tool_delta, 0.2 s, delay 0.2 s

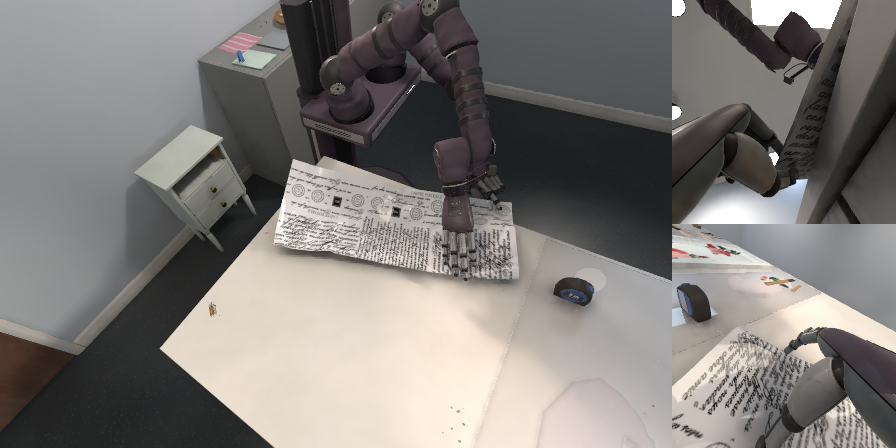R 266 808 478, 30 95 -11, -21 -5 -98, 114, tips 18 -43 127, 22 115 139, 4 171 116, -18 161 111, -41 136 96. L 383 844 610, 32 -5 -94, 8 100 -2, 0, tips 15 -30 141, 15 -44 142, 7 -37 66, -9 -37 58, -23 -36 52. Camera 1754, -11 81 57, 99 13 0

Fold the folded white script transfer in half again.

R541495535500500500500t500500500i500500500r500500500l500500500 L500500500t501486496i502513494m500500500r500500500l500500500
